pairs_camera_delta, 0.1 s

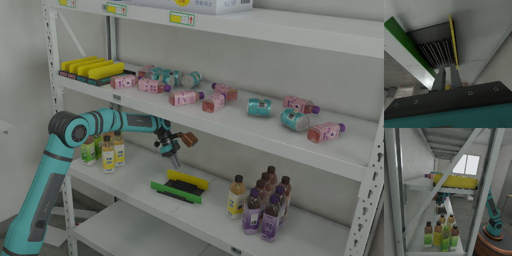R -73 190 1884, 37 92 12, 44 -29 85, 13. Base. Camera 1043, 5 -92 -40

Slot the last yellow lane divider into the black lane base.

position x=+29 y=+8 z=+12 rotation rx=+1.8 ry=+0.5 rz=-2.0 | base forward=+0 left=+0 turn_left=+0.0
